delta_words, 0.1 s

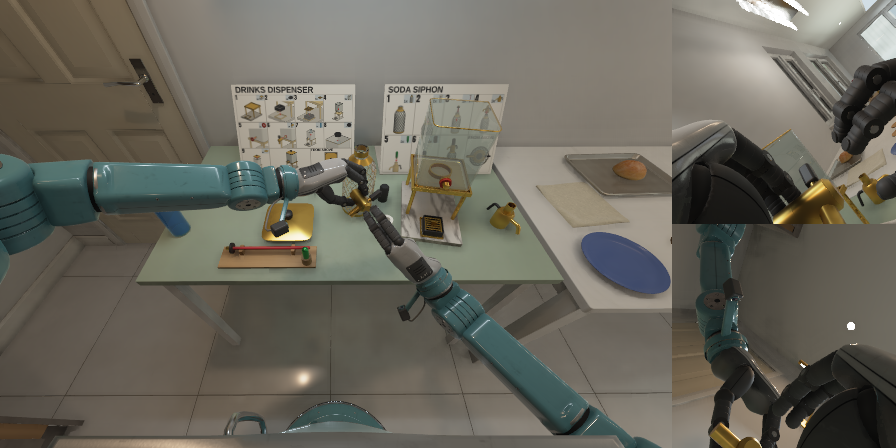R 79 372 317, -43 0 90, -45 -87 -21, 45, tips 15 17 124, 21 77 126, 4 77 125. L 43 364 384, 63 75 20, -68 66 -33, 19, tips 15 -28 125, 21 -62 126, 4 -63 125. Base. Head 0 50. Camera 1370, 0 77 64, 100 0 0

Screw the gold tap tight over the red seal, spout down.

R left 4 away 7 tipaway 0 open 1t500500500i500500500m500500500 L right 0 close 14t504472490i499520492m500507497
